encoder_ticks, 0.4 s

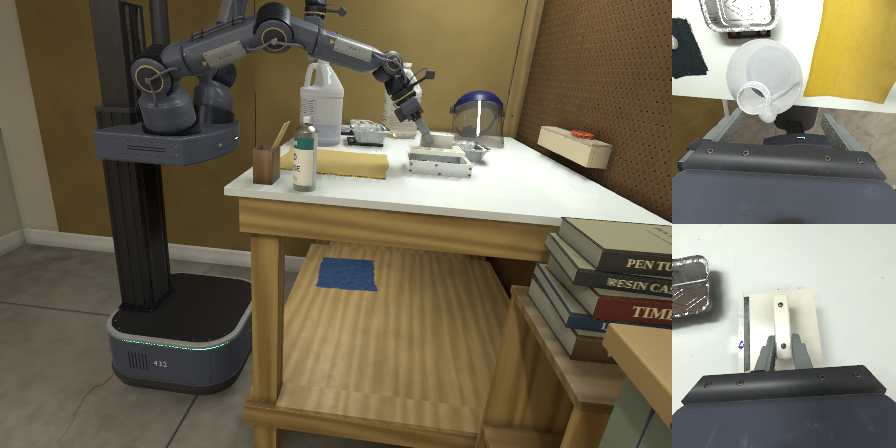R joints -5 70 16 41 -55 44 32, 796 -100 956, 60 0 -80, 0 -100 0, 22. L joints -18 13 4 91 -20 84 26, 418 157 1148, 0 0 -100, 0 -100 0, 110. Torso joints 538. Camera 660 -1302 1124, -8 93 -35, 99 11 6
1988,2848,2231,2510,1423,2547,2412,22,1843,2201,2096,3082,1824,3003,2340,110,538

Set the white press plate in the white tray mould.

1960,2907,2235,2416,1430,2569,2392,0,1843,2200,2096,3083,1825,3003,2340,110,538
